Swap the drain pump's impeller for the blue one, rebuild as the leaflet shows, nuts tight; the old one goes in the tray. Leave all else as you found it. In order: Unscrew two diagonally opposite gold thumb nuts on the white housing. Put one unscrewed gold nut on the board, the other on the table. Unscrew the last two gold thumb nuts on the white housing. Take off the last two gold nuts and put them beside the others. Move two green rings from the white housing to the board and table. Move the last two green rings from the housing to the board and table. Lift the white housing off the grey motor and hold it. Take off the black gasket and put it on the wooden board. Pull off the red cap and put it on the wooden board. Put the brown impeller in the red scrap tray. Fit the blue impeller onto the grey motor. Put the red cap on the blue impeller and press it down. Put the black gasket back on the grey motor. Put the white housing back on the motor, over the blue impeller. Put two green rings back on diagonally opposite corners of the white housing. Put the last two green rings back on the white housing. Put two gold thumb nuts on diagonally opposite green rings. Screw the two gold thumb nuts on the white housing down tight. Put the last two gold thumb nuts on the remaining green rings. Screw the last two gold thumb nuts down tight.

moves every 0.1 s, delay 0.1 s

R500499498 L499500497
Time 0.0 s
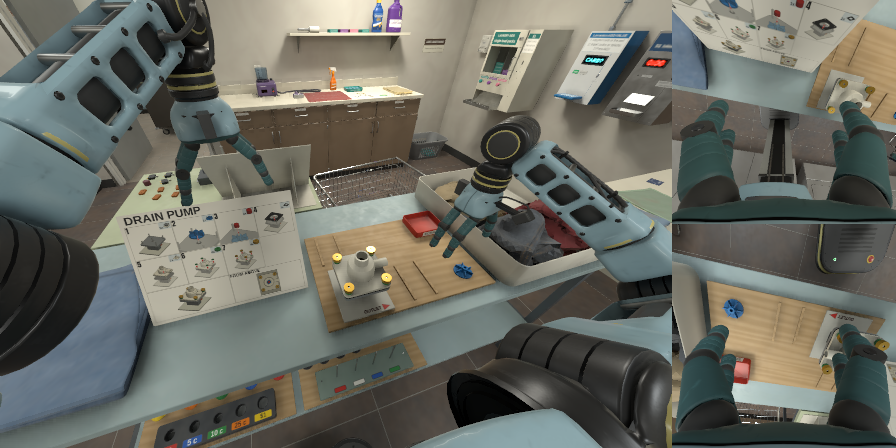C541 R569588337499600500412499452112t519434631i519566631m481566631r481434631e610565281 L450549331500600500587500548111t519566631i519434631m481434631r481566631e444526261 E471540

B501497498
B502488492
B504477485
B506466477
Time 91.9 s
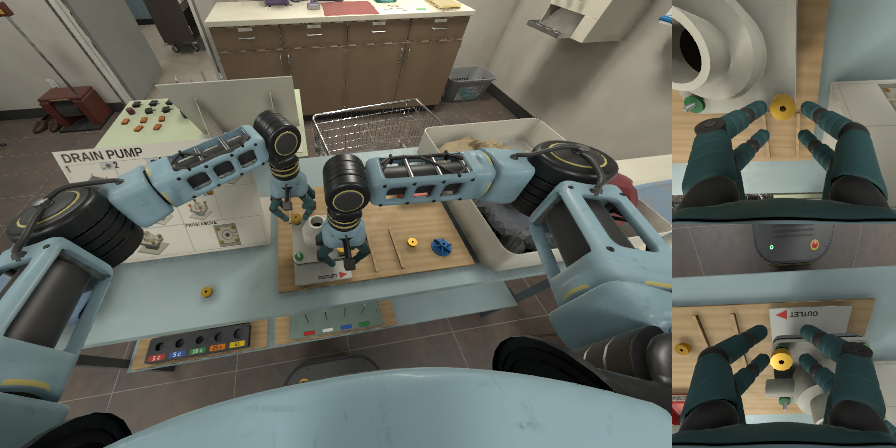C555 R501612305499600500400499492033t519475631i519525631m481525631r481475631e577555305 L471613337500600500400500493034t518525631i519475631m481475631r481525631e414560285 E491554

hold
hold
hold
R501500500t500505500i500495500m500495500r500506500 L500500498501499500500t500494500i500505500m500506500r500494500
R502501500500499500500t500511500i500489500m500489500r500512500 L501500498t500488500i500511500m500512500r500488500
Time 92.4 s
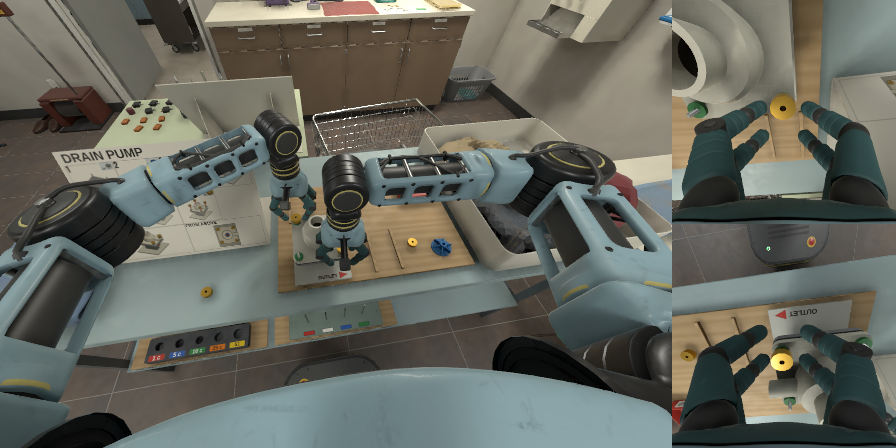C555 R501612305499600500400499496033t519475631i519525631m481525631r481475631e577556305 L471613337500600499400500496034t518525631i519475631m481475631r481525631e415560285 E491554

Rt500511500i500489500m500489500r500512500 Lt500488500i500511500r500488500
Rt500505500r500501500 L501500499t500497500m500507500r500495500
Rt500502498i500494497m500493497r500509496 Lt501500499i500498500m500505500r500495500
R500500500500495500500t500509494i500484491m500479490r500523489 L500501499500496500500t501491496i500510496m500507497r500492497
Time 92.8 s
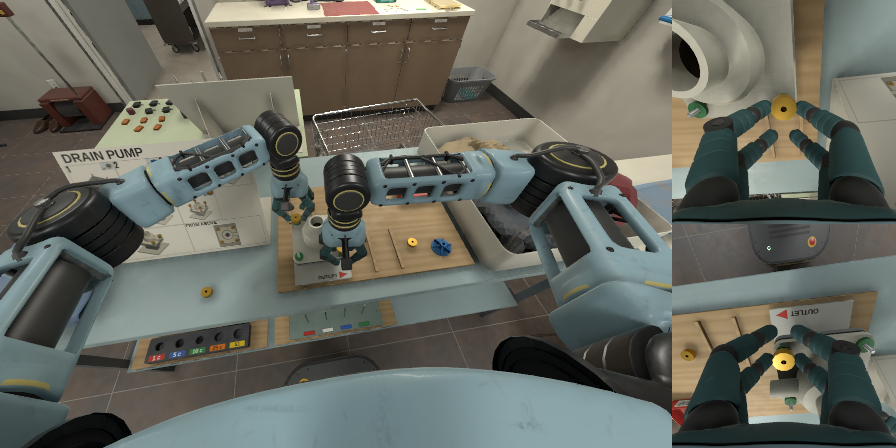C555 R502612306499600500400499495012t519486631i519514631m481519632r481480632e578556305 L471613337500600500400500495023t518519632i519480632m481486631r481514631e415560285 E491554

R504500501500475500500t500518490i500473483m500468481r500535480 L496500498500475500500t500480492i500525489m500520490r500478489e498499499
R507499502500451500500t500517490i500475483m500466479r500537478 L493499496500451500500t500472486i500537479m500530480r500469479e494500497
R509499504500434500500t500512494i500482489 L491499494500434500500t500471486i500539477m500528481r500472480e492502496
R508499506500427501500i500483489 L491499493500427500500m500526482r500474482e491505495
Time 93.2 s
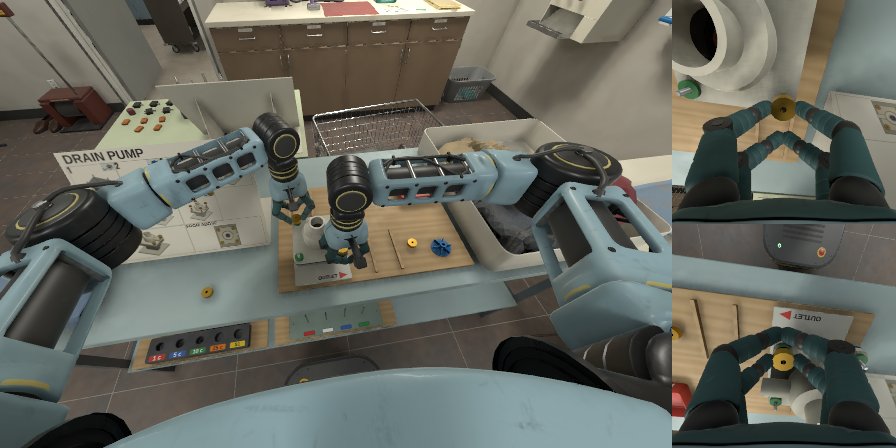C555 R503613306500600500408499462000t519493626i519503624m481517630r481481631e579556304 L470614336500600500408500462019t518517631i519481631m481494627r481504627e414560285 E491554

R507499509500425501500t500511494m500467480 L492499491500425500500r500475482
R505500510501424501500 L494499489500425500500t500473486
R503500511501424500500 L496499489500425500500
R501500511501428500500 L498500489500429500500
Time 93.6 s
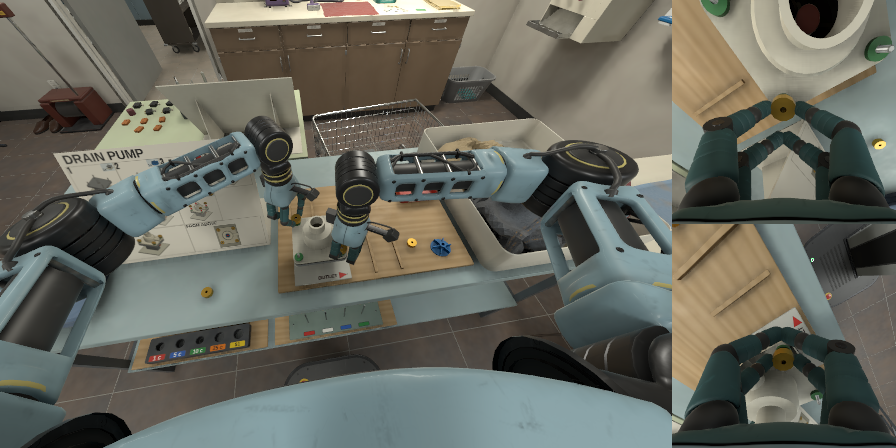C555 R506613309499600499471499404000t519493626i519503624m481517630r481481631e581554303 L467614333500600500471500404019t518517631i519481631m481494627r481504627e410562283 E491554

R499499507501449500500e498495501 L499500492500449500500e496504497
hold
L499499498500491500500
hold
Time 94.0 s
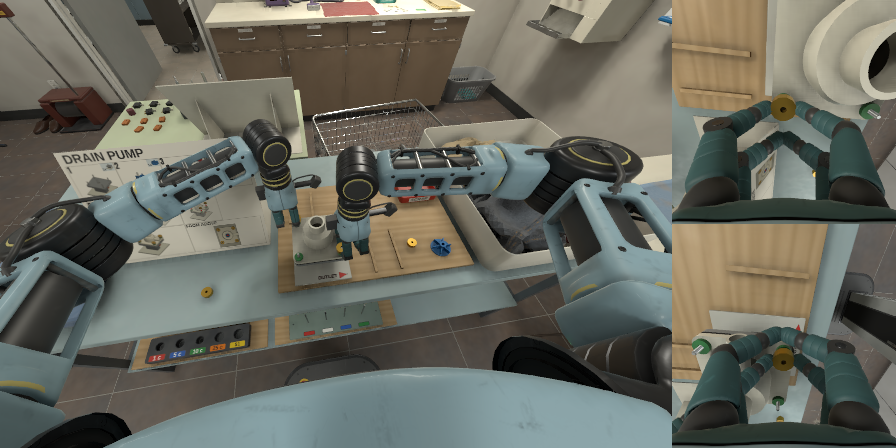C555 R506613312500600499526499403000t519493626i519503624m481517630r481482631e581553303 L467614331500600500526500403019t518517631i519481631m481494627r481504627e409564282 E491554

hold
R499499500 Lt500476489i500534481m500522485r500478485
Rt500507496i500489493m500473485r500530484 L498499500t500490497i500515495m500510495r500490495
R499499501t500495502i500504502m500489495r500513495 Lt500501500i500499500m500499500r500501500
R499499500500504500500t500485505i500519506m500504500r500497500 L498500501500504500500t500503500i500497500m500497500r500503500
R499499496500524500500t500483505i500521507m500507501r500493501 L499500503500525500500t500504500i500495500m500496500r500504500
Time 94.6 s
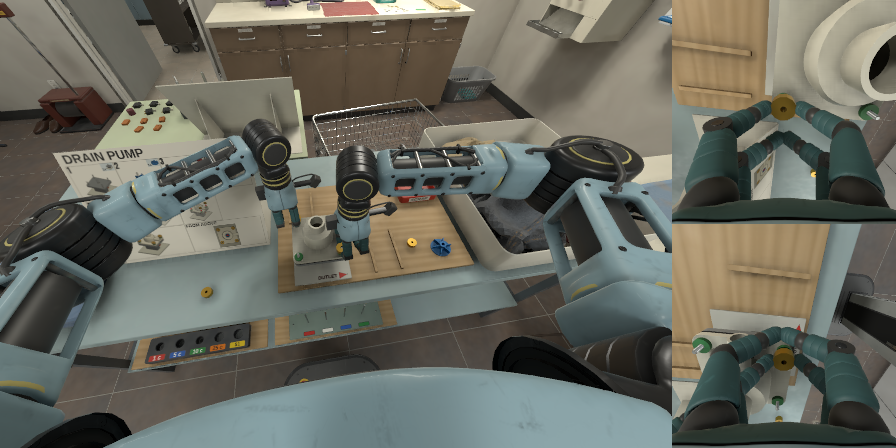C555 R506613312500600499526499404000t519492626i519504625m481518630r481482630e581553304 L467613331500600500527500404021t518518631i519481631m481493628r481505628e408564282 E491554

R500500491500548500500i500518505m500507501r500492501 L499500507500549500500t500507500i500492500m500488502r500513502
R498500488500566500500m500506501 L501499509501567500500t500507500i500496500m500486503r500515503
R497500488500573500500m500502500r500498500e496503501 L503499510501573500500t500503500m500487503r500514503
R494499488500575500500 L506499509501574500500
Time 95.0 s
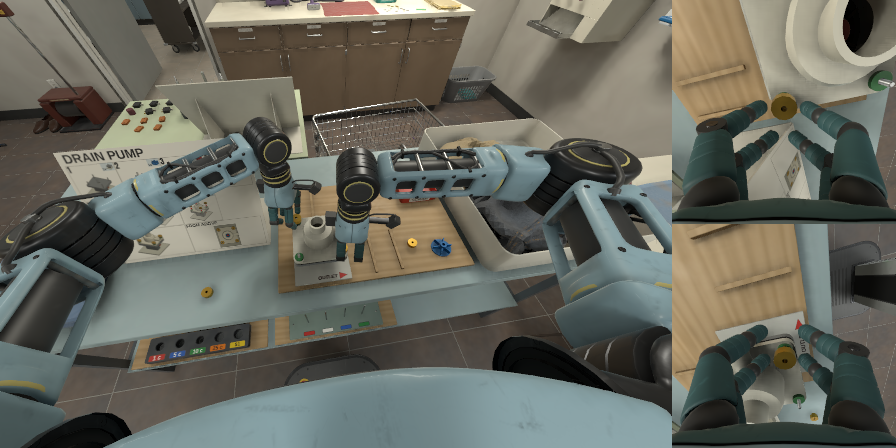C555 R506613310499600500482499402032t519475631i519524631m481526631r481475631e582554303 L467614333500600500481500402035t518525631i519474631m481484629r481516629e410563282 E491554

R492499490500575500500m500499500 L508499508500575500500i500501500m500495501r500505501
R490499492499575500500 L509499506500575500500e512492507
R489499494499571500500 L510498504500571500500e511492506
R492500496500550500500 L507498502501550500500e507494504
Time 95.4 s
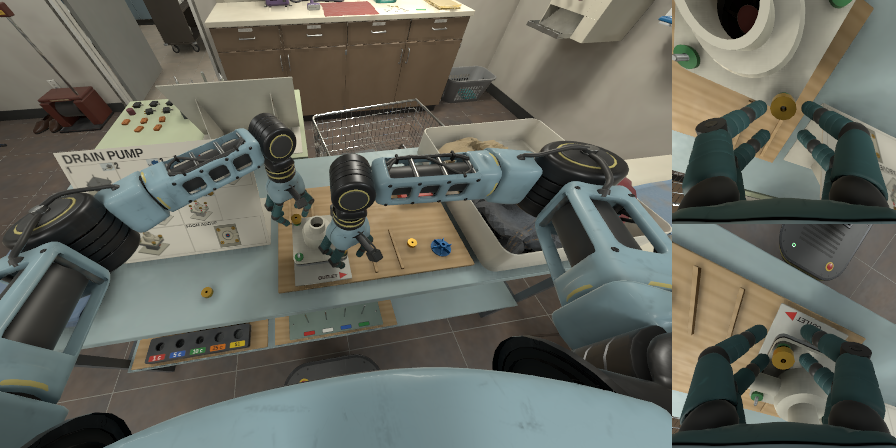C555 R503613307499600500412500452034t519475631i519525631m481526631r481475631e579555304 L469613336501600500412501453035t518526631i519475631m481476631r481524631e413561284 E491554

R496500498500526500500 L504498500501526500500e504497502
hold
hold
L500500499500500500500
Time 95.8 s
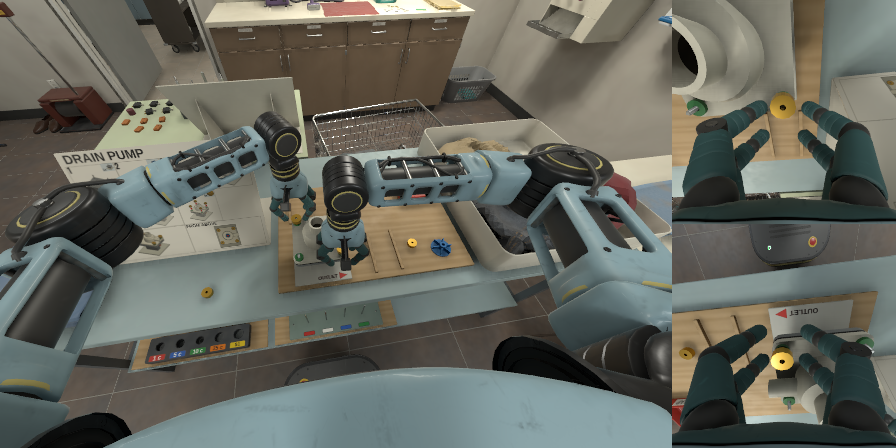C555 R501613306500600500400500495034t519475631i519525631m481525631r481475631e577556305 L471613337501600500400501495034t518526631i519475631m481475631r481524631e414560285 E491554

L500500499
Rt500507500i500493500m500494500r500506500 Lt500493500i500506500m500506500r500494500
R501499498t500513500i500487500m500488500r500512500 L500500498t500487500i500513500m500512500r500488500
R501499497501501500500t500513500i500487500m500487500r500512500 L501501498t500487500i500513500m500512500r500488500
Rt500501499i500497499m500497499r500504499 Lt500498498i500505498m500504498r500496498
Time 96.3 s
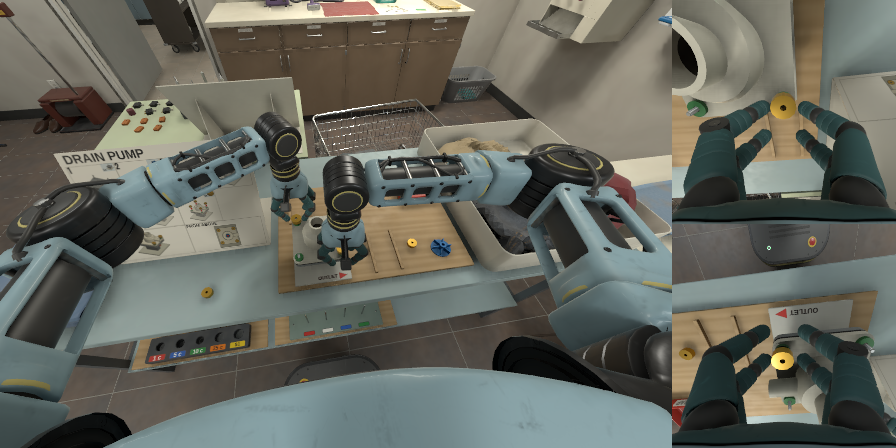C555 R501613306499600500400499495023t519481631i519520632m481521631r481479631e577557304 L471614337501600500400501495024t518520632i519479632m481480631r481520631e414560285 E491554

R500500498t500505496i500489494m500486493r500515493 Lt501489494i500519491m500514493r500486493
Rt500513492i500478486m500473485r500528485 L500501498t501479488i500532481m500525484r500475484
R501500499500496500500t500519489i500470480m500465478r500537478 L499500498500496501500t500475487i500536478m500529481r500471481
R504499499500475500500t500514492i500479485r500535479 L496499496500475501500t500476488m500521486r500479486
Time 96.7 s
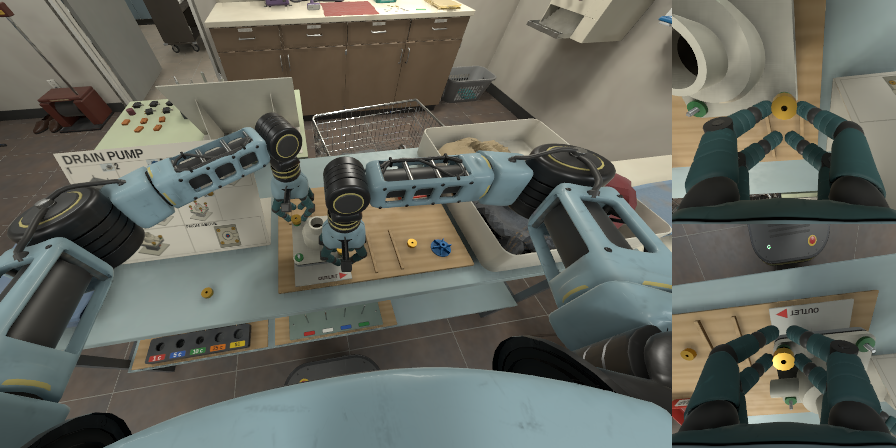C555 R502613305499600501400499496000t519491628i519506627m481518631r481481631e578556304 L471614337501600500400501495020t519518630i519482631m481494626r481506626e415560285 E491554

R508499500500451500500t500511493i500483488 L493499494500452500500t500475488i500537478m500522486r500478486
R510499503500434500500t500511494i500483489m500466480 L491499492500434500500e492505496
R510499505500427500500 L491499489500427500500e490505495
R508499507500426500500e506492499 L493500487499425500500e492507495
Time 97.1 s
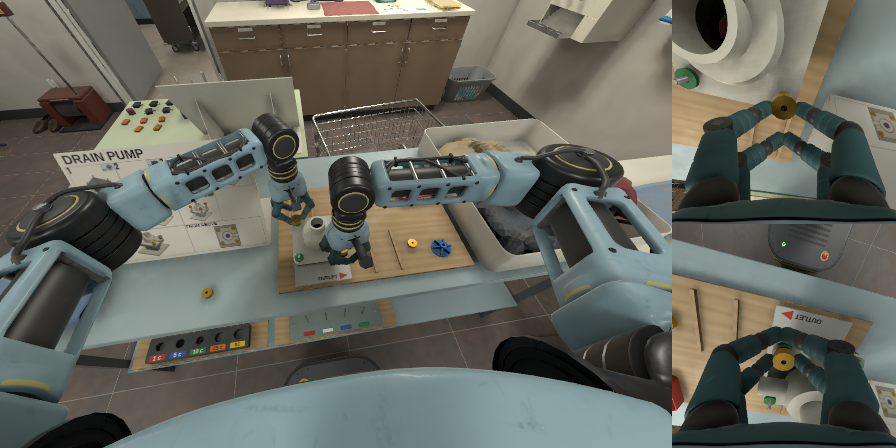C555 R504613306499600500412499452000t519493626i519503624m481517630r481482631e580556303 L469614336500600501412500453019t518518630i519482631m481495626r481505626e413561284 E491554

R506499509501425500500 L495500486499424500500e492507495
R504499510501425500500 L498500486500424500500
R502499510501429500500 L501500486500429500500
R500499507501450500500 L502500490500450500500
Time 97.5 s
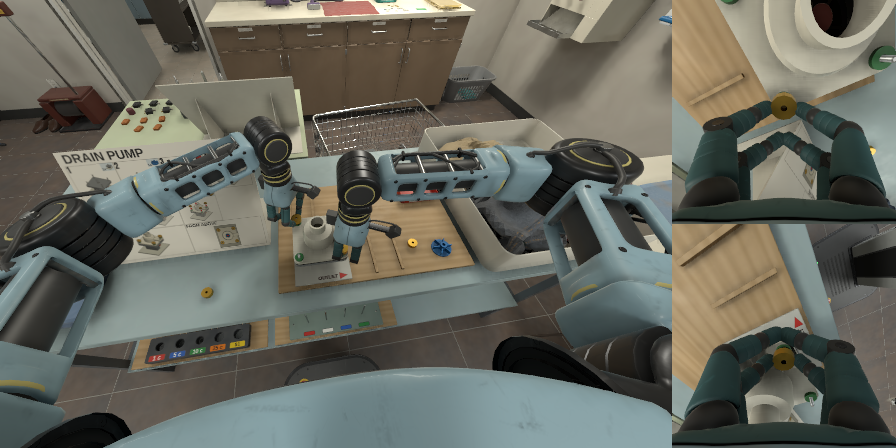C555 R506613309499600499482499402000t519493626i519503624m481517630r481482630e582553303 L467614332500600500482500402019t518517630i519482631m481495626r481505626e410563282 E491554

R500499503501473500500 L502499494500473500500
hold
hold
hold
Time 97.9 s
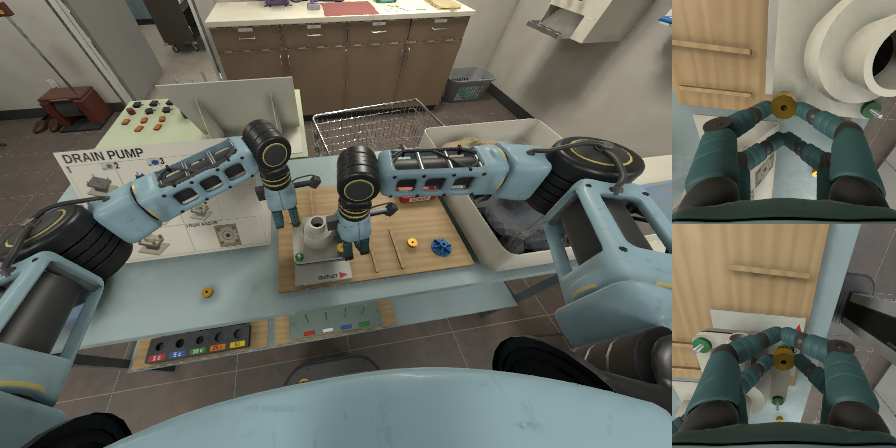C555 R506613312500600500526500404000t519493626i519503624m481517630r481482631e582553303 L467614330499600501526501404019t518517630i519482631m481495626r481505626e409565281 E491554

R501499499500501500500 L503499498499501499500t501480491i500531483m500518489r500482489
Rt500506497i500490494m500474486r500527486 L504499498t500492497i500513495m500507496r500493496
Rt500494502i500506503m500491496r500510496 Lt500501500i500499500m500499500r500501500
R502499498500504500500t500484504i500520506m500505500r500496500 L503499499500504500500t500503500i500498500m500497500r500503500
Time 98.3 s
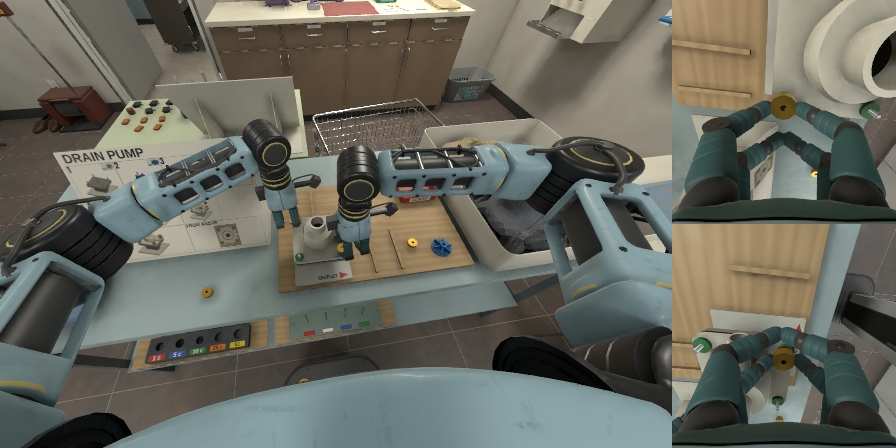C555 R506613312500600500526500403000t519492626i519503624m481518630r481482631e582553303 L468614330500600500526500403021t518518630i519481631m481494626r481506626e409565281 E491554

R502499494500525500500t500484505i500522507m500507501r500493501 L502499502500525500500t500505500i500497500m500496500r500504500
R501499490500549500500i500517504m500508501r500493500e500500500 L501499506500549500500t500507501i500496500m500489503r500512503
R499499488500566500500t500495501m500505500e497500501 L502499509500566499500t500505501i500496500m500487504r500514504
R496500488500572500500m500502500r500498500 L503499510500573499500t500502501i500498500m500487504r500513504e508490506
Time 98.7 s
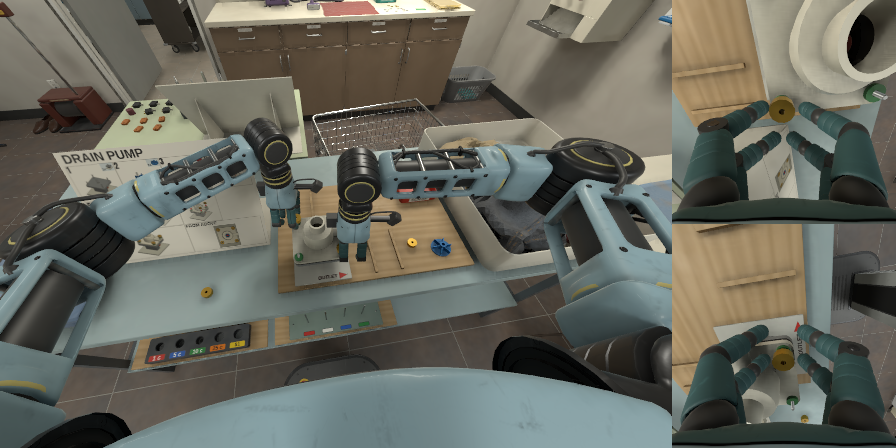C555 R506613310500600500491500400031t519476631i519523631m481525631r481475631e582553303 L468614332500600500491500400031t518524630i519476631m481487628r481513628e409564282 E491554

R494500489500574500500 L506499510501574499500r500509502e510489507
R492499491500575500500r500501500 L508499508501575500500m500495501r500505501
R491500493500575500500 L510499506501575500500m500497501
R490500494500571500500 L510499504501571500500t501500500
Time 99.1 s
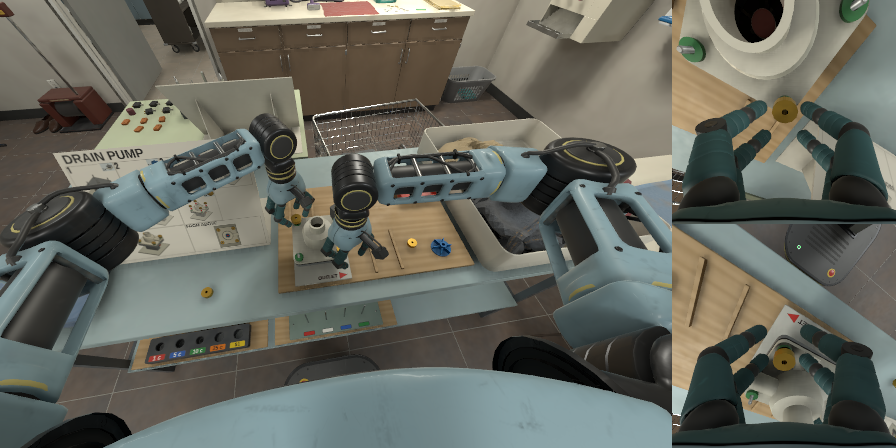C555 R504613307500600500417500444034t519475631i519525631m481526631r481474631e580554304 L470614335501600500417500443034t518525631i519475631m481477631r481524631e412561284 E491554

R493500496500550501500 L507499502500550500500
R496499498500527501500 L504499500500526500500m500499500
L501499499500509500500r500501500
R500500499
